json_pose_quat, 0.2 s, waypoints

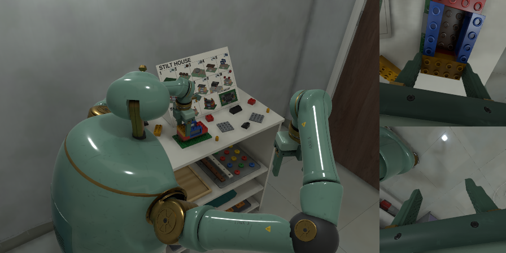R 460 -301 317, 0 0 -100, 87 -49 0, 73. L 496 273 67, 0 0 -100, -7 -100 0, 63. Base. Camera -117 -631 926, 46 64 -61, 82 -57 2
{"right": {"position": [0.460, -0.301, 0.317], "rotation": [0.002, -0.863, -0.505, 0.001], "gripper": 0.073}, "left": {"position": [0.496, 0.273, 0.067], "rotation": [0.001, -0.999, 0.033, 0.001], "gripper": 0.063}, "base": [0.000, 0.000, 0.000]}

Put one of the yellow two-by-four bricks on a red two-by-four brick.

{"right": {"position": [0.460, -0.300, 0.318]}, "left": {"position": [0.496, 0.273, 0.069], "rotation": [0.003, -0.999, 0.032, 0.002], "gripper": 0.052}}
